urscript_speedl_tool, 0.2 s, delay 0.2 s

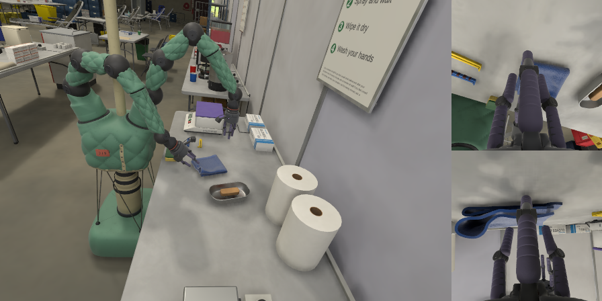R -80 722 1035, 64 71 30, -69 35 64, 56. L 101 605 1173, 0 100 0, 90 0 -43, 38. Camera 759, 7 52 85, 99 -14 0

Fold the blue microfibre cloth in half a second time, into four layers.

speedl(in_tool([-0.018, -0.013, 0.020, 0.03, -0.03, 0.00]), a=5) # right
rq_move(116) # right
speedl(in_tool([0.000, 0.000, 0.000, 0.00, 0.00, 0.00]), a=5) # left
rq_move(160) # left
